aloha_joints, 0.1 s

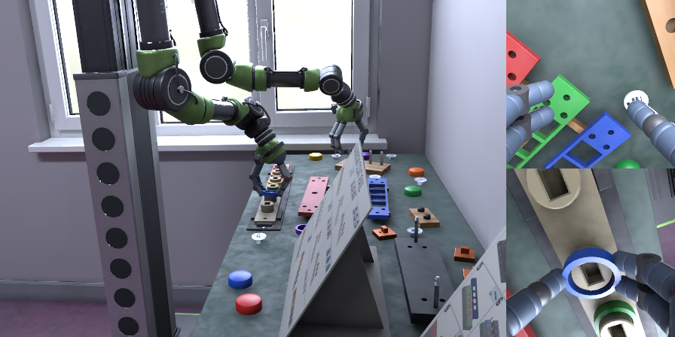R joints -64 -5 82 -40 -73 -90, 286 56 50, -3 1 -100, -96 26 3, 36, tips 0 -27 145, 12 25 146, -12 26 146. L joints 3 0 87 -23 -54 -142, 518 283 117, 0 0 -100, 84 55 0, 60, tips 0 39 146, 12 -38 146, -12 -38 146. Torso joints 767. Base. Camera 457 -1359 557, -15 94 -29, 99 14 -5
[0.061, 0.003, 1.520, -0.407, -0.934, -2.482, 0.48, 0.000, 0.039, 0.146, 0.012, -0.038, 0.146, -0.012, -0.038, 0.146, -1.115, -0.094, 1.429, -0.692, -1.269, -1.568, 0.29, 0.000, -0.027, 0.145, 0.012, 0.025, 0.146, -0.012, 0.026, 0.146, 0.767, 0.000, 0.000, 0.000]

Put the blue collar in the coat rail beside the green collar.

[0.061, 0.003, 1.521, -0.407, -0.935, -2.482, 0.48, 0.000, 0.040, 0.146, 0.012, -0.038, 0.146, -0.012, -0.038, 0.146, -1.116, -0.101, 1.447, -0.691, -1.279, -1.574, 0.17, 0.000, -0.016, 0.141, 0.012, 0.016, 0.143, -0.012, 0.015, 0.143, 0.767, 0.000, 0.000, 0.000]
